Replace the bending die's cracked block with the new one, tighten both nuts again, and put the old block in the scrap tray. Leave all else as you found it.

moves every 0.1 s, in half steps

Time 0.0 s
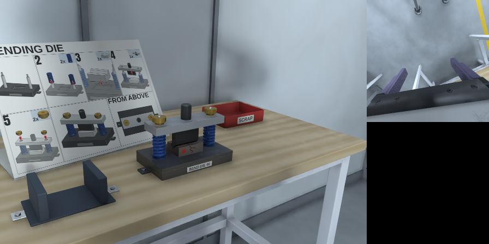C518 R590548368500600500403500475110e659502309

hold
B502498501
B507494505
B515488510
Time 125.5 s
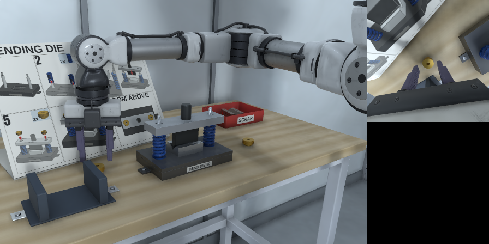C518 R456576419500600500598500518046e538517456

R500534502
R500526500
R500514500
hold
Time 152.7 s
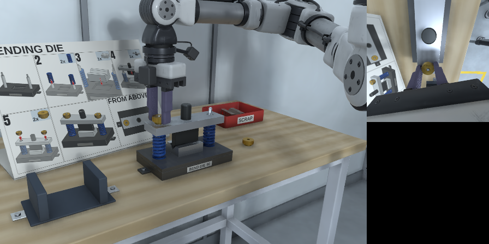C518 R490555427500600500568500427029e572501463

R497500497500614502500
R496500499500612502500e505468493
R496500499500612502500
R496500499500614502500e504466491
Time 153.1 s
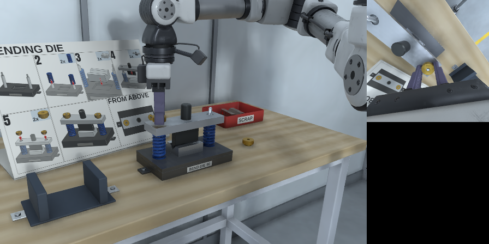C518 R490555426501600500493500400029e573494462

R496500499500614502500
R496500499500614502500e502490498
R496500501500614502500
R496500501502614502500e500492498
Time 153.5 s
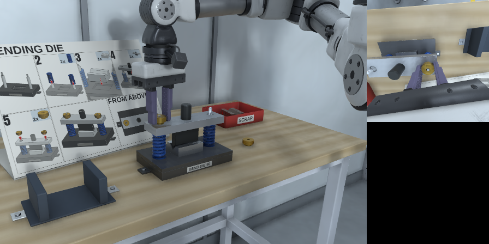C518 R490555426500600499422500438029e573491461

R496500501502614502500e500506502
R496500501502614502500
R496500501500614502500e500500500
R498500500500614502500e502502502
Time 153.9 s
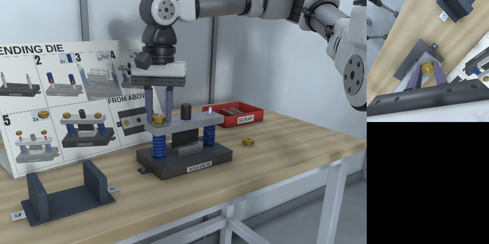C518 R490555426500600500401500516029e573490461

R498500500500614502500
R498500500500606502510
R498500500500568502509
hold
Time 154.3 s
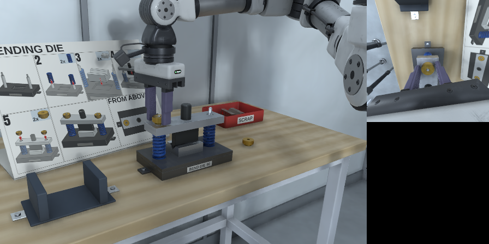C518 R489555426500600500429500570039e573488460

hold
R500500500502492500500
R500500500502454500500e497510503
R500500500500412500500
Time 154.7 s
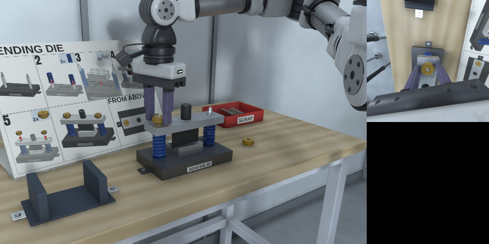C518 R489555426499600500415499553038e573489460

R500500500500392500500e500532510
R500500502500388500500
R500500500500386498500e493530508
R500502500500386498500
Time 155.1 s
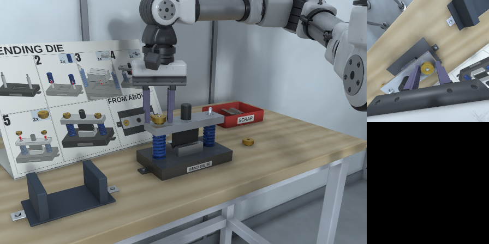C518 R489555426500600500404500473038e573496462

R500500500500386500500
R500500500500388500500e497524505
R500500500502388500500
R500500500502388500500
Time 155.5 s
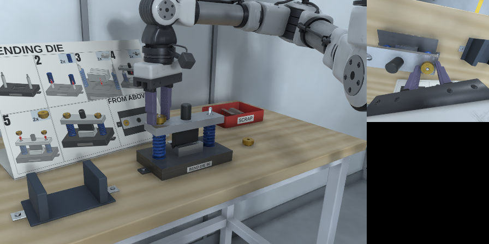C518 R489555426499600500454500411038e572502464

R500500500500386500500e495526503
R500502500500386500500
R500500498500386500500
R500500498502388498500e495520503
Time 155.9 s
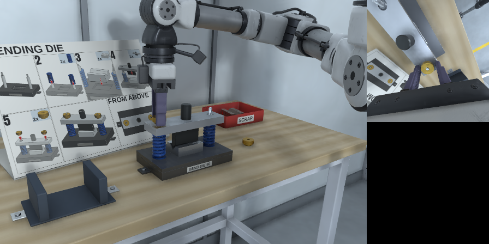C518 R489555426499600500535500406038e571508465

R500500500502388500500
R500500500500386500500e496516501
R500500500500386500500
R500500500500388500500e502494500
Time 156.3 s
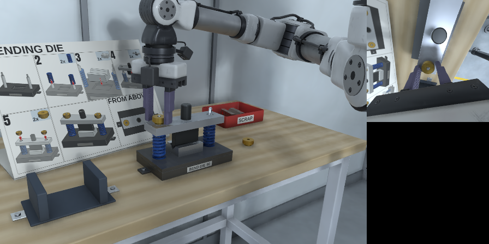C518 R489555426499600500593501462038e570512465

R500502500502388500500e504482499
R500500502502386500500e502490500
R500500500500386500500
R500500500500388498500
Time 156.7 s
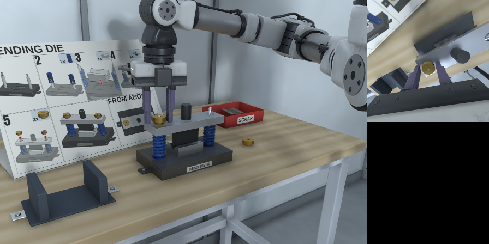C518 R489555426499600500591501542038e570511465

R500500500500388500500e502494500
R500500500500386500500e506476499
R502500500500386500500
R500500500500386500500e494514499
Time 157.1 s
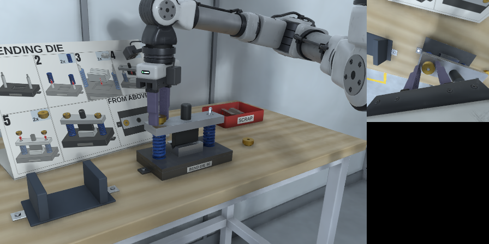C518 R489555426500600500530500595038e570511465

R500500500500388500500
R500500500500396500478e494514499
R500500500500432500500
R500500500500472500500
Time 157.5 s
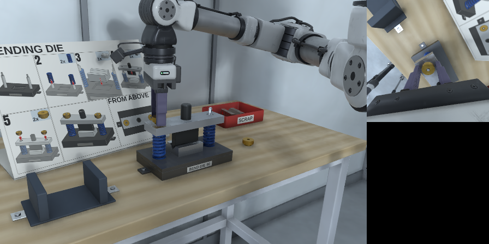C518 R489555426499600500470500595038e570514465

R500500500
hold
hold
hold
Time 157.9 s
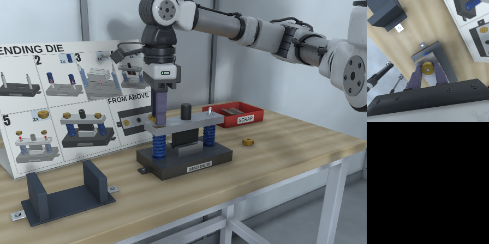C518 R489555426499600500469500595030e570514465

hold
hold
R500500500500546500500
R500500500500592500500e504480499
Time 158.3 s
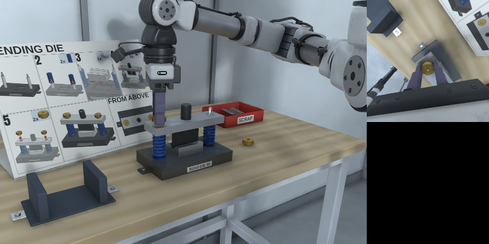C518 R489555426499600500491500600029e570514465

R500500500500612500500
R502500498500614500500
R502500498500614500500e506478499
R502500498500612500500
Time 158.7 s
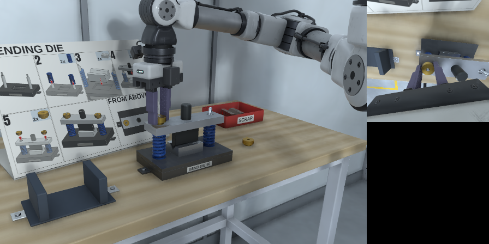C518 R489555427500600500567500574029e571509465

R500500498500612500500e503474497
R499500496500614500500
R499500496500614500500e503474497
R499500496500614502500
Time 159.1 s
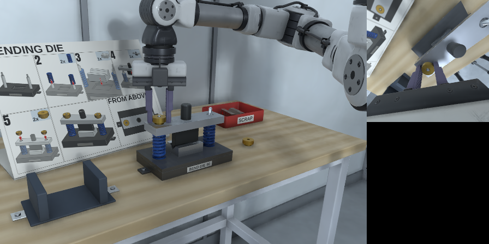C518 R490555427500600500600500500029e572505464

R499500496500612502500e505470495
R497500497500612502500
R497500497498614502500e503470493
R497500497498614502500
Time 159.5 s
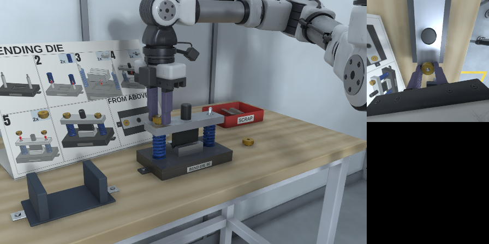C518 R490555427500600500568500426029e572499463

R495500497500614502500e500468492
R495500497500612502500
R496500499500614502500e502464489
R500500500500610502500
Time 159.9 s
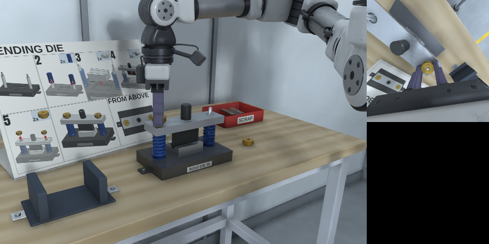C518 R489556426500600500493500400029e572492461

R500500500500584502500e503490497
R500500500500488500500e500502500
hold
hold
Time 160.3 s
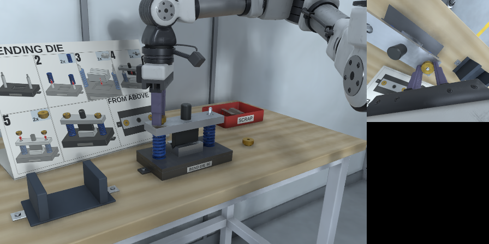C518 R489556426500600500488500401029e573491461

hold
hold
R500500500500496500514
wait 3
R500498500
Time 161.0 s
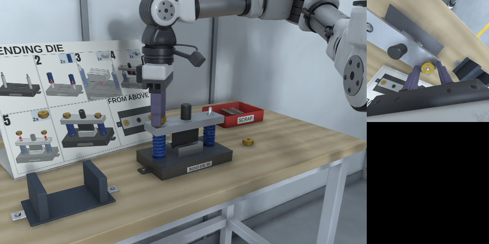C518 R489556426500600500489500401043e573491461

R500484500
R502468502500500500504
R512450508500496500500
R524440517500492498500e529494500
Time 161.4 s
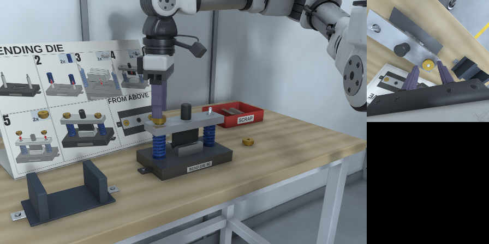C518 R490549427500600500490500400047e575489460

R551450536500482498500
R575470551500472498500
R590488562500466500500
R592496566500464500500e607530493
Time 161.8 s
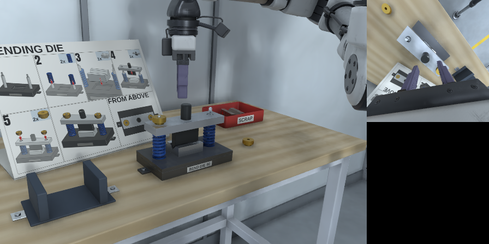C518 R504542437500600500508500400047e591493461

R594502565500464498500e606530487
R594504565500464498500e598532480
R594510563500466498500e595534475
R592518564500466500500e597530466
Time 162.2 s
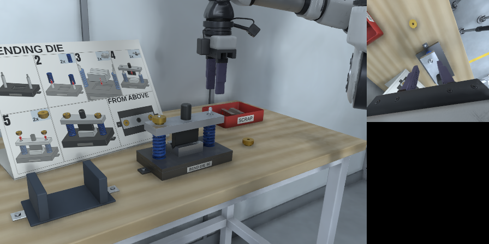C518 R524543450500600500534500406047e613500457

R590532562502466500500e586534464
R584548557502468498500e577546467
R572568550500472498500e561554470
R558584540500478498500e553554472
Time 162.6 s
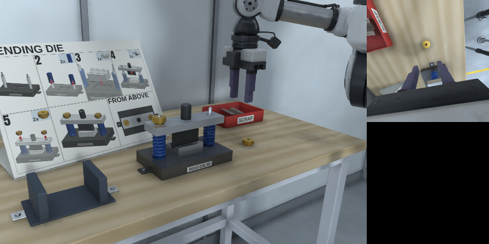C518 R541552463500600500555500416047e629509449

R539590526500486500500
R524588515502492500500
R510570508502496500500
R505548503
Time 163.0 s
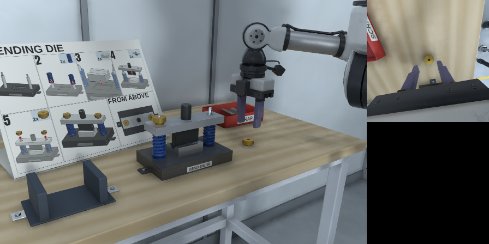C518 R547570467500600500561500421047e635520446

R500524500
hold
hold
hold
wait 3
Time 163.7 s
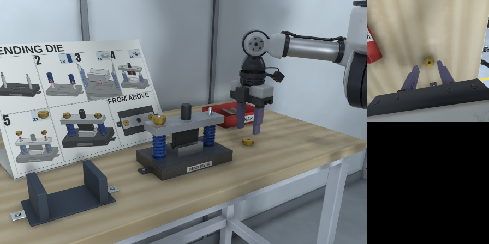C518 R547573467500600501561500421047e635522446

hold
R500510498
R501520496
R503530493
R501534496e502510498
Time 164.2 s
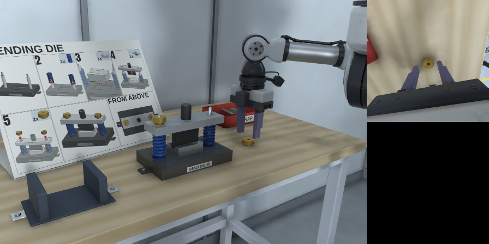C518 R548577466500600501561500421047e635524445

R502532498498500500500
R502524500
R500512500
hold
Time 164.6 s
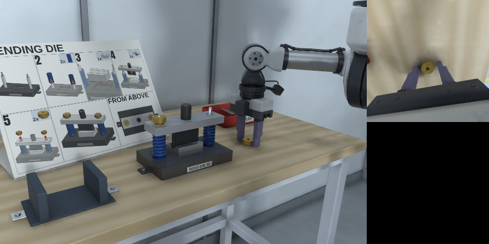C518 R548582466500600500561500421047e636526445

hold
R500500500500500500470
hold
hold
hold
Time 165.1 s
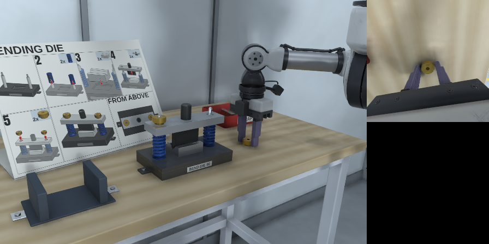C518 R548582466500600500561500421037e635526445

hold
hold
R500498500
R500488500500498500500
R500474500500494500500
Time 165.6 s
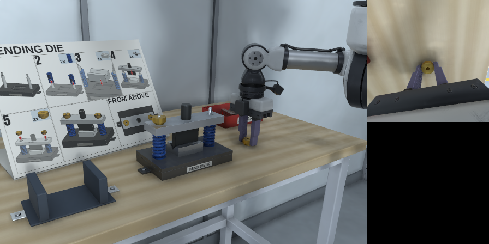C518 R548581466500600500561500421029e635525445

R500460500500484500500
R500450500500476500500
R500440500500470500500
R498434500500466500500
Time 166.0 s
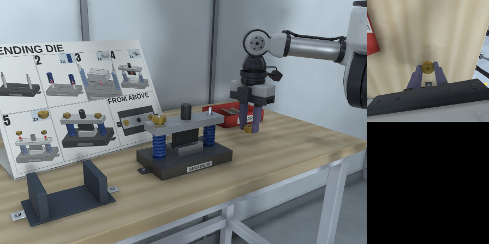C518 R548571466500600500573500431029e635521446

R498434498500464500500e495462503
R495438497500464500500
R490442494498464500500
R486446493498462500500e491456504
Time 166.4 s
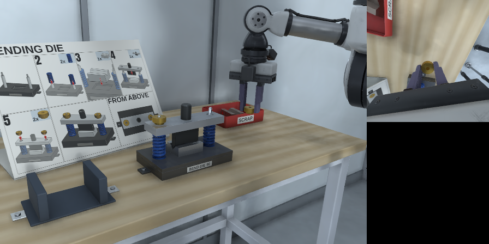C518 R546558465500600500588500453029e634514447

R483450489500462500500e488442503
R479454486500464500500e483452506
R473462481500464500500
R469470478500464500500
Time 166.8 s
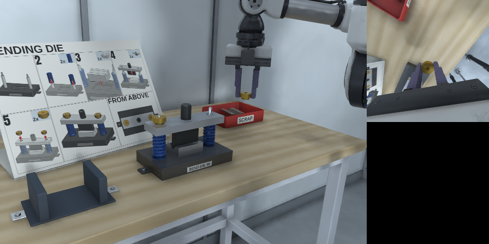C518 R542548462500600500598500479029e630505448

R461476474500464500500e467488520
R455482471500464500500e463468516
R449490466500464500500e458460515
R445496463500464500500e453474521
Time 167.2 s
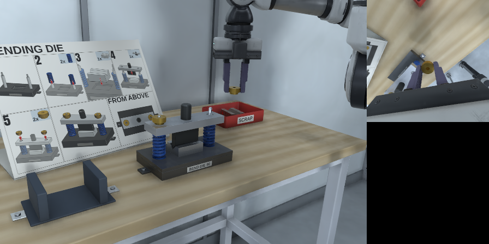C518 R533544456501600500600499506029e622499452

R445502463498464502500e448494524
R447506465498464500500e446500524
R454510469500466500500
R464512475500472500500
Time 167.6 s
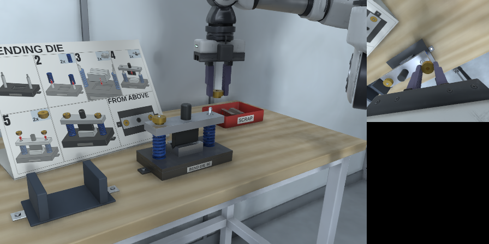C518 R522545448501600500595499531029e611498457

R479516486500480502500
R490516494500490502500
R498510498500496500500
R500504500
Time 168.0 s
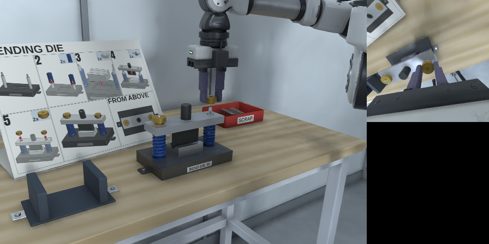C518 R519548446500600500591500540029e608501459

hold
hold
hold
R500504500
R500508500
